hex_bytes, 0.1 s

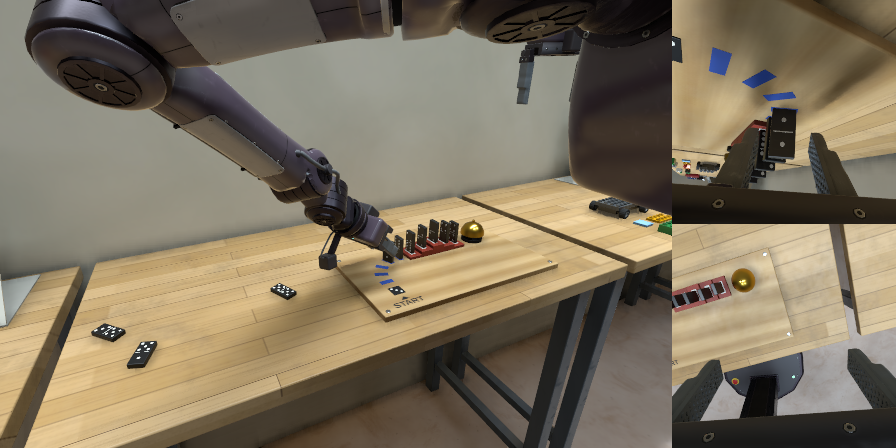R 418 42 740, 0 100 0, 98 0 22, 110. L 87 324 665, 51 67 53, -72 0 69, 44. Base. Camera 379, -1 38 93, 100 2 0

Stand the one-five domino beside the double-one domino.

8008008008008008000007FF8007AB8008008009A7800800800
